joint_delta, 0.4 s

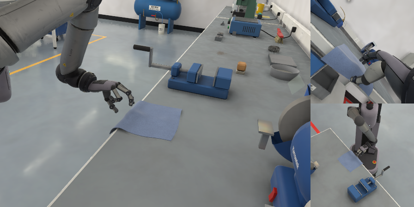R joints 122 -16 43 117 79 101 -13, 423 -33 820, 43 -43 -79, 57 -55 61, 50, tips 13 8 105, 20 70 106, 5 71 105, -8 33 56. Torso joints 657. Camera 161 -702 1197, 44 78 -45, 89 -45 8

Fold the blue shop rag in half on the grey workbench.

R499484495544518535559500t500500499i501500500m500500500r500500500
